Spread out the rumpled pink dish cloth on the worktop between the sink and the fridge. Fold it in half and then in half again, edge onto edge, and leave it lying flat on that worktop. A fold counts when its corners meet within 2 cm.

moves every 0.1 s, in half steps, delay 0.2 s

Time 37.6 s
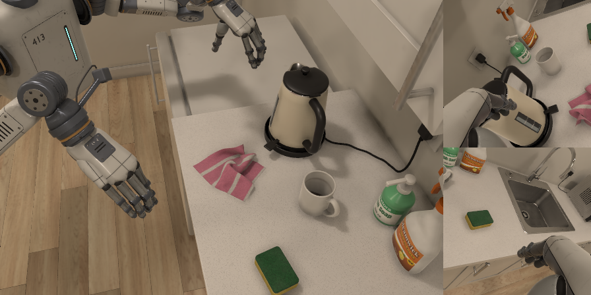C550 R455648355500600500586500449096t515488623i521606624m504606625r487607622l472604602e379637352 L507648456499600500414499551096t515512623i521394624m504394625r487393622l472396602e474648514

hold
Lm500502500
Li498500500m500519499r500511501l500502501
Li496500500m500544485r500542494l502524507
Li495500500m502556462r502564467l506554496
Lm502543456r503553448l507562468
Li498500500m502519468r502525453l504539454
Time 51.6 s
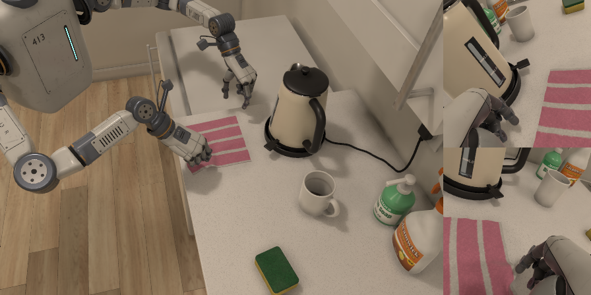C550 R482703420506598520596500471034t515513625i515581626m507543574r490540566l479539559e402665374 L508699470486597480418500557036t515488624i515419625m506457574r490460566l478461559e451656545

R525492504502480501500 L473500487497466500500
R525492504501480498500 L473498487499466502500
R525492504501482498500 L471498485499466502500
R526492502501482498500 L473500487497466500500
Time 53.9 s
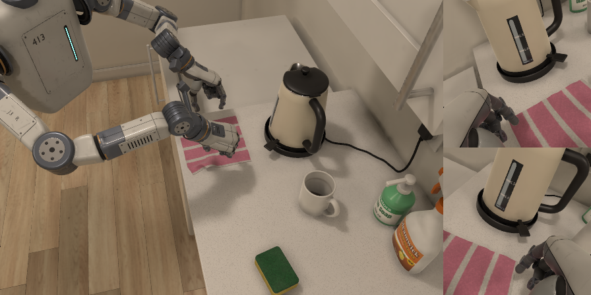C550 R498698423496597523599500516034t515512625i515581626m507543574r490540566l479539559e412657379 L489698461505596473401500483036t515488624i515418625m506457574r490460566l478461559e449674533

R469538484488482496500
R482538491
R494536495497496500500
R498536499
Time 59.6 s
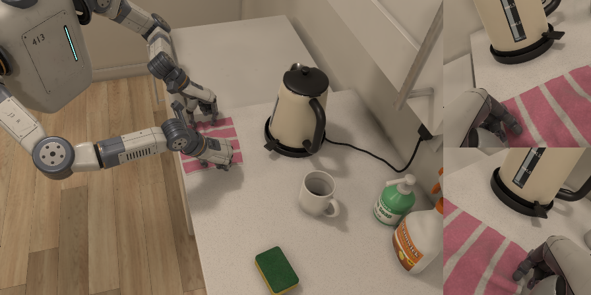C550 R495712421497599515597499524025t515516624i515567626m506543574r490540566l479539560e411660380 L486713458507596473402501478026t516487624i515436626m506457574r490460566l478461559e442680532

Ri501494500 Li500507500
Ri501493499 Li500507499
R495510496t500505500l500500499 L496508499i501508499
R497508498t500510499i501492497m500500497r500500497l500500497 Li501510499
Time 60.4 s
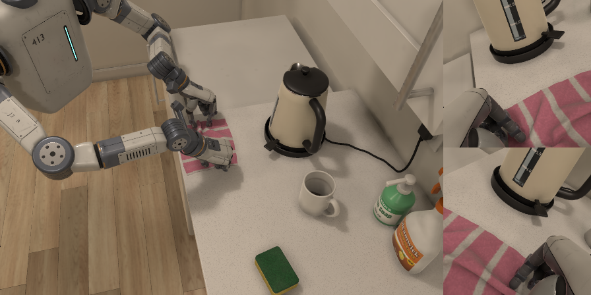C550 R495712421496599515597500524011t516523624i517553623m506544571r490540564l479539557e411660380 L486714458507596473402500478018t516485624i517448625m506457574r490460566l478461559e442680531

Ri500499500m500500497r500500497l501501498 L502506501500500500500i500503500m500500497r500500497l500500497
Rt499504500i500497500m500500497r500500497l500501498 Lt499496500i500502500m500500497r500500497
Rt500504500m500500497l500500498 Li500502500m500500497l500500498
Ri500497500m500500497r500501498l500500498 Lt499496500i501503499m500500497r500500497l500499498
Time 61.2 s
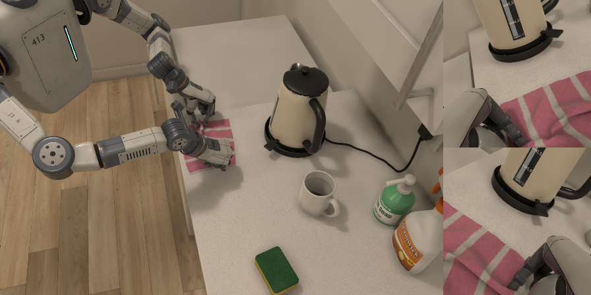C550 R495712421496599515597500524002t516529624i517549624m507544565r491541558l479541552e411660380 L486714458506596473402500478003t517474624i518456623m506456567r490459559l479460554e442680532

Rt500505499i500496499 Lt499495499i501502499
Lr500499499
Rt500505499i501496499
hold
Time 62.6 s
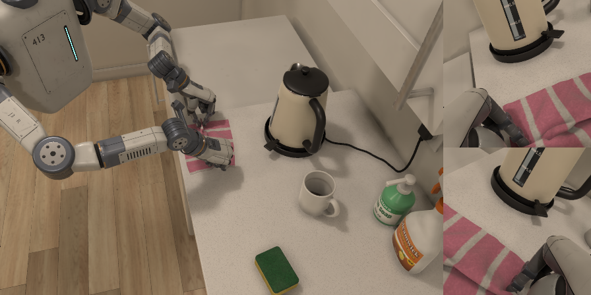C550 R495710421496599516597500523000t515531624i518546624m507545565r490542557l478541552e412658380 L487711459506596473402500478001t516472624i519457623m506455564r490458558l478459552e445678532

R537448501503508500500r500500502 L548450506497508500500t499499500m500501503r500501502l501501502
R543450500503508500500m500499502 L552452504498508499500
R544450501503508500500l501500501 L552452504498508499500
R537456501503506500500r500500501 L545458504498506499500i500501500m500500501r500500501
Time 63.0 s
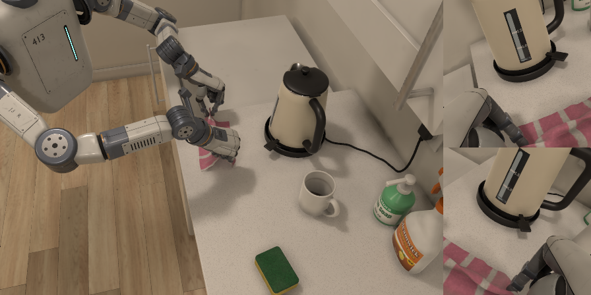C550 R502699421497598519598500517000t515531624i517546624m507545566r490542559l478540554e417652383 L495700460505595470401500483002t516472624i518456623m506456567r490458559l479460554e450673533

R520476500502504501500m500500501 L525476504
L509492502
R500500500 Lt500496499
hold
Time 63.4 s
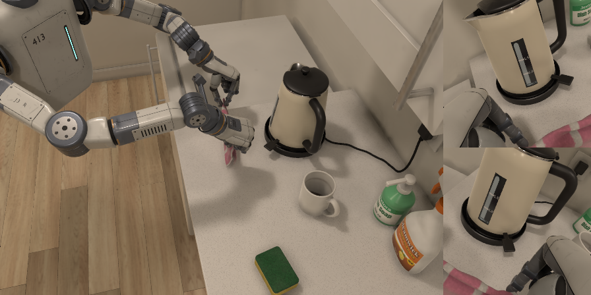C550 R508692422497598521599501514000t515531624i517546624m507544568r490542560l479541554e421648387 L503693460504595469401500486001t515472624i518456623m506456568r490459560l479460554e453671532

hold
hold
Lt500497500
hold
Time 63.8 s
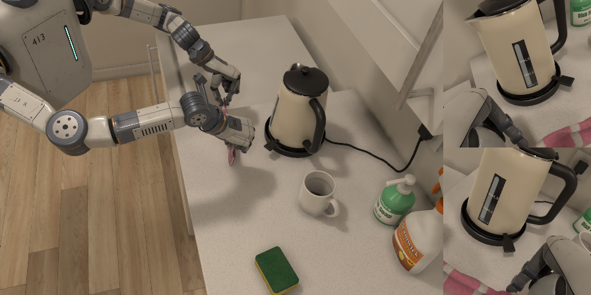C550 R508692422497598520599500514000t515531624i517546624m507544568r490542560l479541555e421648387 L503693460504595469401500486000t515471624i518456623m506456568r490459560l479460554e453671532

hold
hold
Lt500497499
hold
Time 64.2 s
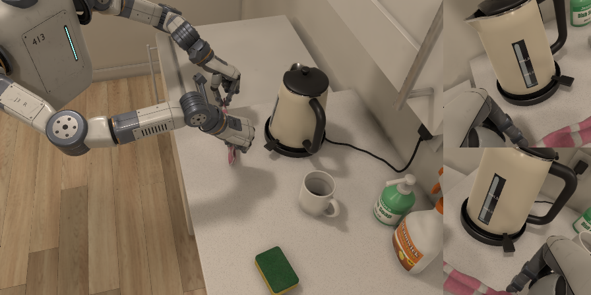C550 R508692421497598520599500513000t515531624i517546624m507544568r490542560l479541555e421648387 L503693460504595469401500486000t515471624i518455623m506456568r490459560l479460554e453671532

hold
hold
hold
R487518497502500491500 L487518497502500491500
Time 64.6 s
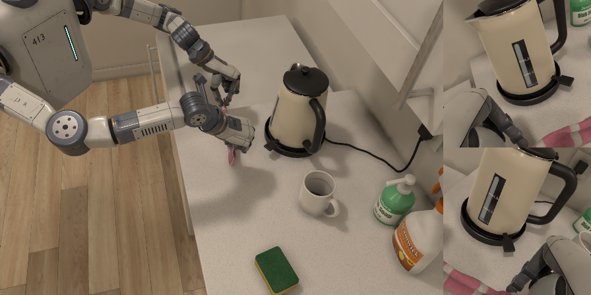C550 R508692421497598520599500513000t515531624i517546624m507544568r490542560l479541555e421648387 L503693460504595469401500486000t515471624i518455623m506456568r490459560l479460554e453671532

R474534495503500482500 L474534495502500484500
R462538494503500480500 L460536492503500480500
R456534494503500480500e442550453 L456532494503500480500
R452532496503500480500 L456530494503500480500
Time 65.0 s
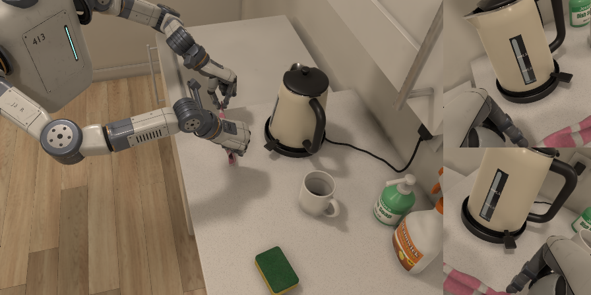C550 R505696421505597522599492513000t515531624i517546624m507544568r490542560l479541555e413654379 L499697460512595471401508486000t515471624i518455623m506456568r490459560l479460554e448673534

R454530495503500480500 L455530493503500480500
R456528494502498481500 L458528493502500481500e469516504
R458528496503498482500 L459526494501500483500
R464526495502500484500 L465524496502500484500
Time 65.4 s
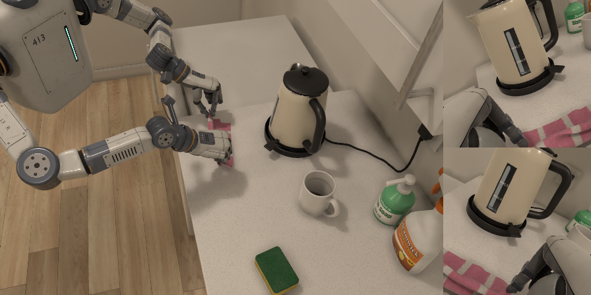C550 R495703419521595523596476513000t515531624i517546624m507544568r490542560l479541555e400664372 L490704458527592473404524487000t515471624i518455623m506456568r490459560l479460554e441678535

R467526497503500487500 L468524496502500484500
R470526497503500487500 L471524495501498486500
R471524495503500487500 L472524497503498487500
R481514498502500491500 L482514497
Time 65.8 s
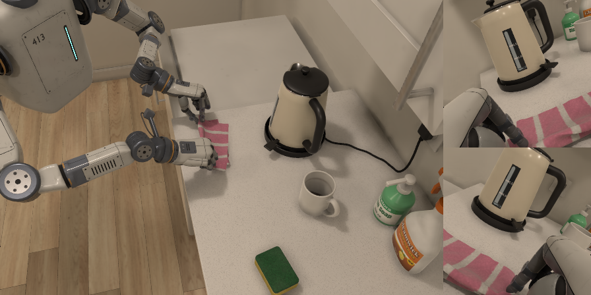C550 R488708419532591525593464512000t515531624i517546624m507544568r490542560l479541555e389671370 L483709458538589474408536488000t515471624i518455623m506456568r490459560l479460554e434682535

hold
R500502500 L500502500500502500500
hold
L500500500500500500500
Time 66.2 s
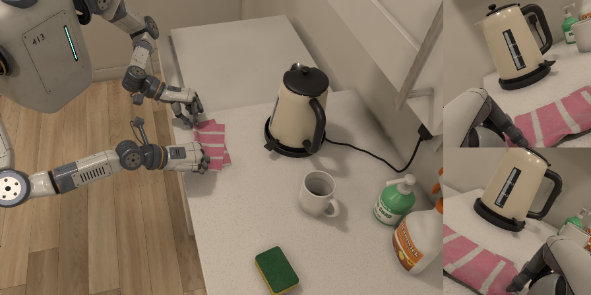C550 R485711418537589526591459512000t515531624i517546624m507544568r490542560l479541555e385674370 L480712457542587475409540488000t515471624i518455623m506456568r490459560l479460554e432683535

Ri501497499 L500500500
Rt501503499i500502500m500500502r500499501l500500501 Lt500498500i499497501m500500502r500500502l500500502
Rt500499500i498512502m500500504r500500502l501498503 Lt500499500i498487502m500500504l501501503
Rt500497500i497518501m500500506r500501503l500499504 Lt500501501i497480503m500500506l501502503
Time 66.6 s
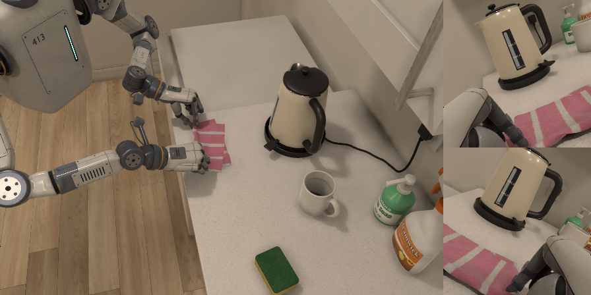C550 R485711418537589526591459512000t515531624i518547624m507544568r490542560l479540555e385674370 L480712457542587475409541488000t515471624i518455624m506456568r490459561l479460555e432683535

Ri497521501r500501503l500499504 Li497479502r500500502l500501503
Rt500497500i498515500r500500502l500500502 Lt500502500i499490500r500500502
Ri500505499 Li500497499
Rt500497501r500499501 Lr500500502l500500501
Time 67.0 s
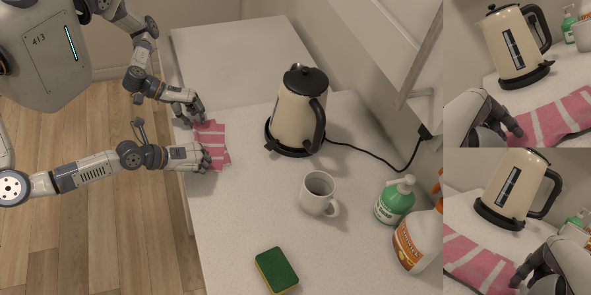C550 R485711418537589526591459512010t515530624i515566626m507544574r490542564l478539559e385674370 L480712457542587475409541488011t515471625i515434626m506456574r490459563l479461558e432683535

Ri500498500
Rr500499501 Lr500501501
Rr500499501 Lr500501501
hold
Rt500497500
hold
R498500499 L497498500
R485492496 L486490499
R472482497 L472480497
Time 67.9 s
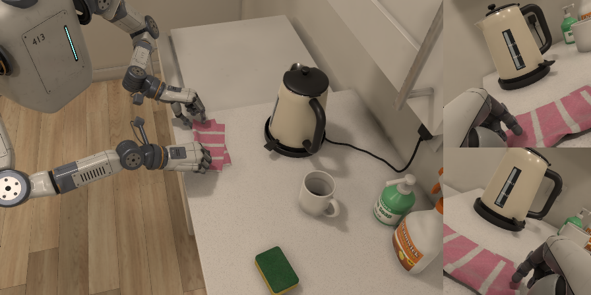C550 R485710418537589526591459512011t515529624i515565626m507544574r490540566l479539559e385673370 L480712457542587475409541488011t515472624i515435625m506456574r490460566l478461559e432683535

R476468499t500500501 L475468496
R491460498t500501500 L493460500500502500500
R519462502499502504500t500502500 L523464503502510504500e534478511
R545474507500506507500 L549476505505518506500e552454527
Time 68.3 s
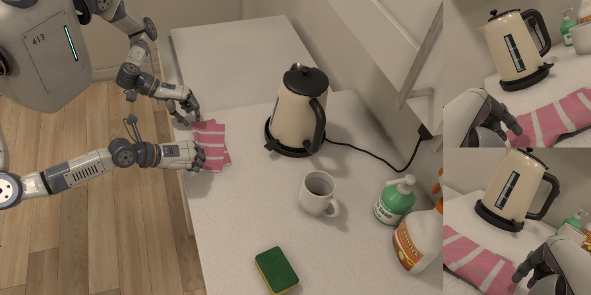C550 R480706418537589526591459512013t515526625i515565626m507544574r490540566l479539559e382672367 L475706456542587475409540488011t515472624i515435625m506456574r490460566l478461559e431684534

R564486509500508510500 L565488507506524509500e555434540
R570492508499510512500 L572496507504528511500
R571496509499512512500 L574496509506530512500
R572496507499512512500 L574496509506530512500
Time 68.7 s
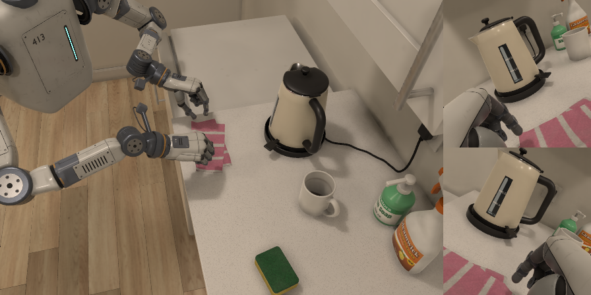C550 R490701419532592524593465508011t515528625i515565626m507544574r490540566l479539559e395668371 L486702457533590472406535503011t515472624i515435625m506456574r490460566l478461559e443671541

R572496507499512512500 L575498507506528512500
R568496509500512510500e566462543 L572498507504526511500
R542498504 L545496507501516506500
R514498498499502502500 L515498504
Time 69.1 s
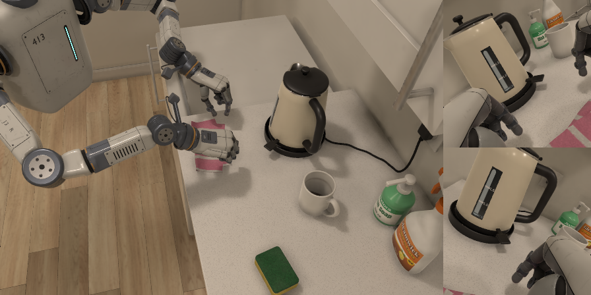C550 R506700421525594521597474500011t515528625i515565626m507544574r490540566l479539559e410662381 L502701459518594471406526524011t515472624i515435625m506456574r490460566l478461559e451658545

hold
hold
hold
hold
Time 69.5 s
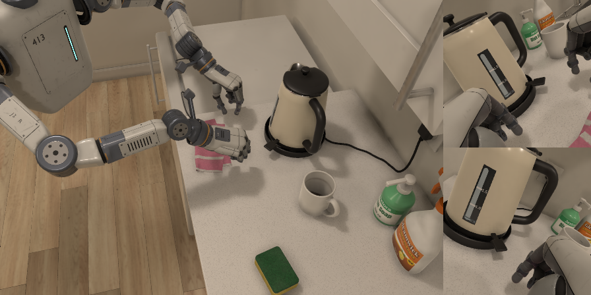C550 R509700421524595520597476498011t515528625i515565626m507544574r490540566l479539559e412661382 L506701460515594470407524528011t515472624i515435625m506456574r490460566l478461559e451656545

R498522503 L496522495
R495542506 L494542491
R498546506 L493544492
R498540503 L496538495
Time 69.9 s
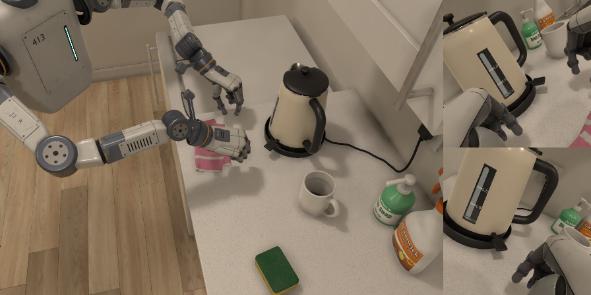C550 R509703421524595520597476498011t515528625i515565626m507544574r490540566l479539559e412663383 L505704459515594470407524528011t515472624i515435625m506456574r490460566l478461559e450660544

R499532502 L498532499
R499526502 L500528500
R500516500 L500518500
Rt500499500
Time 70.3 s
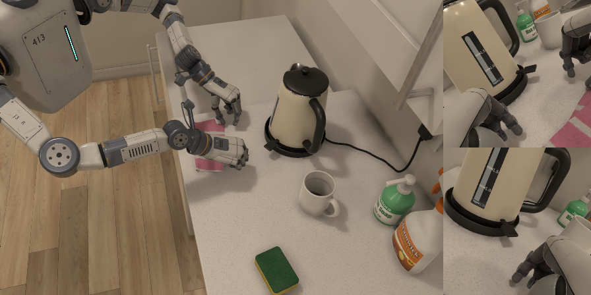C550 R509711422524595520597476498011t515529624i515565626m507544574r490540566l479539559e411665385 L504712458515594470407524528011t515472624i515435625m506456574r490460566l478461559e448664543

Lt499502501
Rt500497501 Lt499503501
Rt500496501
L496508505502494501500t499504502
Rt499495501 L491508508502488501500t499505502
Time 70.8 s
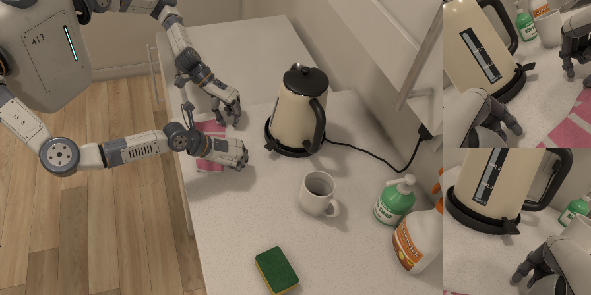C550 R509711422524595520597476498009t515531624i515565626m507544574r490540566l479539559e411665385 L504712458516594470407525529009t516469624i515435625m506456574r490460566l478461559e448664543

Rt499495501 L489508512500484500500t498506502
Rt499495501 L487506513500484500500t497508502
Rt499494501 L487506513500484503500t497509501
L487506510500484503500t497510501
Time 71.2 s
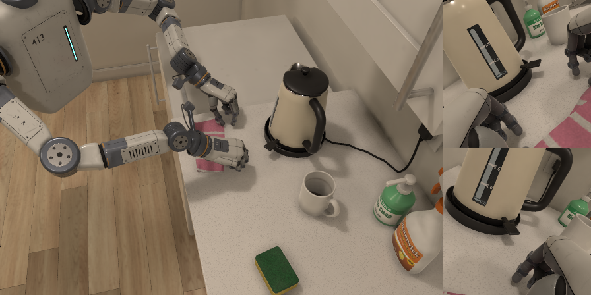C550 R509711422524595520597476498009t515530624i515565626m507544574r490540566l479539559e411665385 L502712460519594471405525519007t517468624i515435625m506456574r490460566l478461559e446666543

Rt499494501 L487506510502484501500t497510501
Rt499494501 L487506510502486501500t496510501e494508498
Rt499493501 L484506511502486501500e494506498
L484506511502486501500
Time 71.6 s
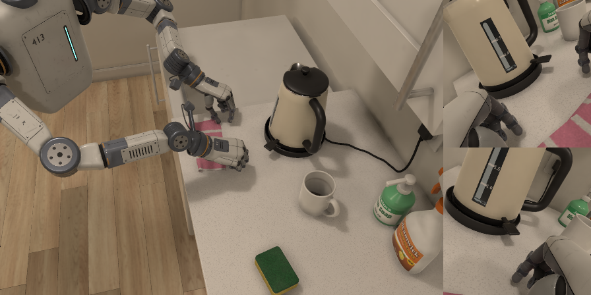C550 R509711422524595520597476498010t515530624i515565626m507544574r490540566l479539559e411665385 L500712462521594473403524508010t516471624i515435625m506456574r490460566l478461559e445668542

L486506509502486501500
L487506510500486500500
Rt498493502
L496506505502496501500
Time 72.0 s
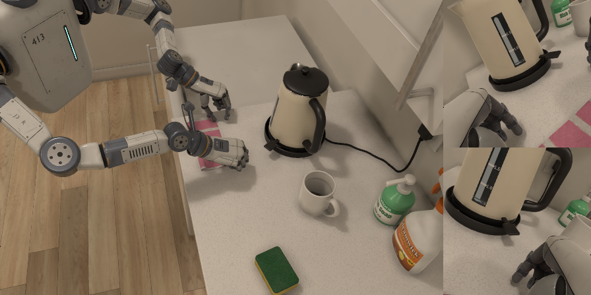C550 R509711422524595521597476498010t515529624i515565626m507544574r490540566l479539559e411665385 L497712464525594476403525498012t515473624i515435625m506456574r490460566l478461559e443671542

Rt498492502 L499506502
Lt497506501
hold
hold
R503490500t499491501 L504482501
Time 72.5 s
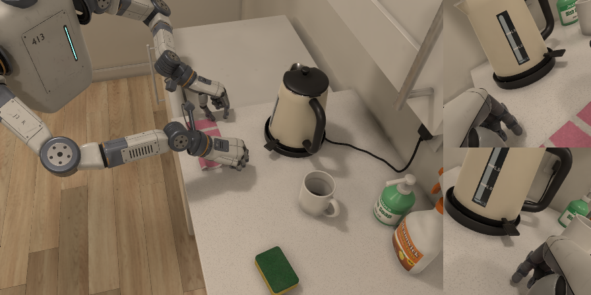C550 R509711422524595521597475498010t515529625i515565626m507544574r490540566l479539559e411665385 L497712465525594476403525497012t515473624i515435625m506456574r490460566l478461559e442671541

R506468502t499486501i500505500 L510460503500502503500t498512501i500493500
R498458506503506500500t500479499i500517500 L513456500499510502500t500517499i500483500
R482464507506512502500t501488499 L509466494499518504500t502511499
R464476508508520506500t501495499 L507480488500526507500t502505499
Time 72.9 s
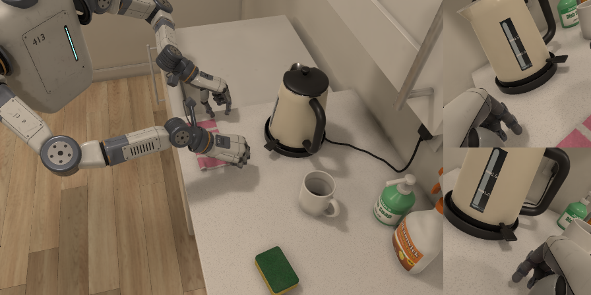C550 R509706423524595521597476496026t514516626i515571626m507544574r490540566l479539559e412663384 L498706465523594476403523500027t513484625i515429625m506456574r490460566l478461559e445667543

R451484508510524507500 L508490486498532509500
R446488509511528506500 L507492485497534508500t501499500
R443490509512528507500t500501500e470530493 L507490485497534508500
R444490510512528507500 L508492483498534509500
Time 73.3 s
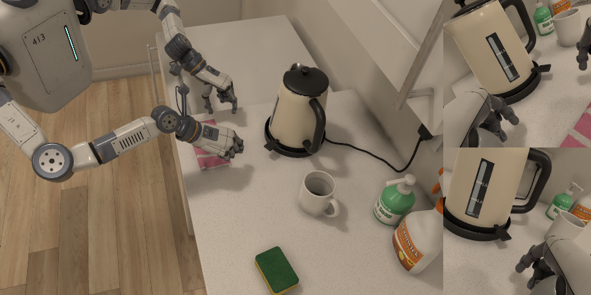C550 R499701424524594523596481477037t515511624i515582626m507544574r490540566l479539559e407667380 L499703461511595471404518521037t514489624i515418625m506456574r490460566l478461559e448659546

R444490510512528507500 L508492483498534509500
R446490509512528507500 L508492483498534509500
R452492511511526508500e490508500 L507494485498534509500
R466496515508528506500e507490498 L508494483497532508500
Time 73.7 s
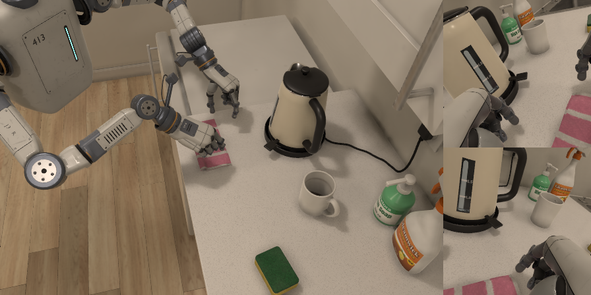C550 R487699427526593527589488456037t515511625i515582626m507544574r490540566l479539559e401672380 L501701458497595469412512545037t515489624i515418625m506456574r490460566l478461559e452653546

R479502517506530502500e525470494 L508494483497532508500
R488504516506530499500e532462497 L502498481500534507500
R491504516507530500500e534466505 L499500479501536506500
R493502515507530500500e532476517 L496504479502536504500
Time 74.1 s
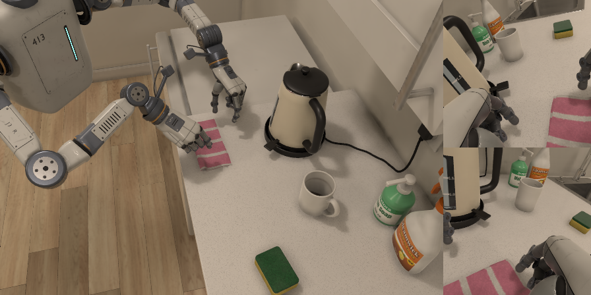C550 R482698430531592526577492437037t515511625i515582626m507544574r490540566l479539559e405668379 L501699454483594470425508565037t515489624i515418625m506456574r490460566l478461559e456654542

R493504515504530501500e530484523 L496504479502534504500
R492504517504530501500e528488529 L496504479504534505500
R492504517506530499500e527490531 L496504479504534505500
R492504517506530499500e526490532 L497504478502534504500
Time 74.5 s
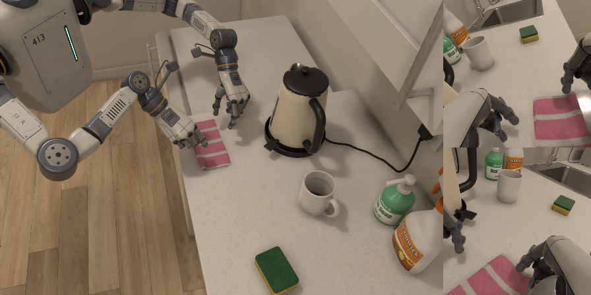C550 R481699433536591522561495421037t515511625i515582626m507544574r490540566l479539559e412664384 L500700450472593477444504583037t515489624i515418625m506456574r490460566l478461559e460659534

R493504515506530499500e526490535 L497504478502536504500
R495502516506530499500e526488535 L496504479502534504500
R495504516504528501500e523488535 L496504479502532504500
R496502509503518502500e513494523 L497502488502520501500
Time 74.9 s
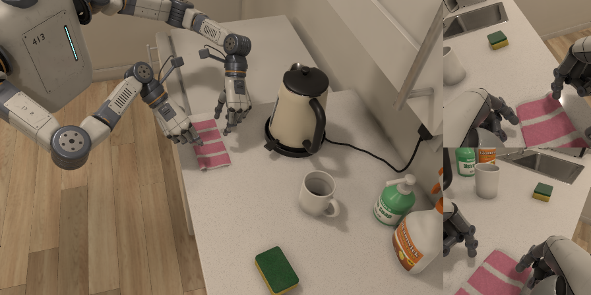C550 R479700436542589517541499409037t515511625i515582626m507544574r490540566l479539559e417661391 L499701445464592487468501595037t515489624i515418625m506456574r490460566l478461559e465662523

R498500503502506501500e504498508
L500500500
hold
R502504501500500500500 L500504500
